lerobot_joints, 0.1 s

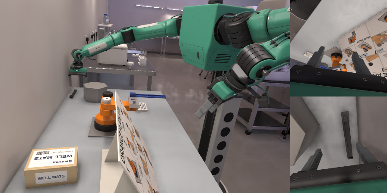R joints 73 41 -97 50 -89 67 -70, 715 -452 72, 1 0 -100, 99 -17 1, 88. L joints 52 117 -79 130 118 -44 -65, 316 457 266, 23 -44 -87, 88 48 -1, 70. Torso joints 763. Base. Camera 704 977 515, -30 -89 -34, -95 29 9
{"right_j1.pos": 72.5, "right_j2.pos": 40.5, "right_j3.pos": -97.3, "right_j4.pos": 50.4, "right_j5.pos": -88.6, "right_j6.pos": 66.7, "right_j7.pos": -69.9, "right_grip.pos": 80, "left_j1.pos": 51.9, "left_j2.pos": 116.5, "left_j3.pos": -78.9, "left_j4.pos": 129.9, "left_j5.pos": 118.4, "left_j6.pos": -44.3, "left_j7.pos": -64.8, "left_grip.pos": 64, "t1.pos": 762.5, "forward.pos": 0.0, "left.pos": 0.0, "turn_left.pos": 0.0}

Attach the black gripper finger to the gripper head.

{"right_j1.pos": 72.0, "right_j2.pos": 39.8, "right_j3.pos": -97.2, "right_j4.pos": 49.0, "right_j5.pos": -88.4, "right_j6.pos": 66.3, "right_j7.pos": -70.6, "right_grip.pos": 80, "left_j1.pos": 51.9, "left_j2.pos": 116.5, "left_j3.pos": -78.9, "left_j4.pos": 129.9, "left_j5.pos": 118.4, "left_j6.pos": -44.3, "left_j7.pos": -64.7, "left_grip.pos": 63, "t1.pos": 762.5, "forward.pos": 0.1, "left.pos": 0.0, "turn_left.pos": 0.0}
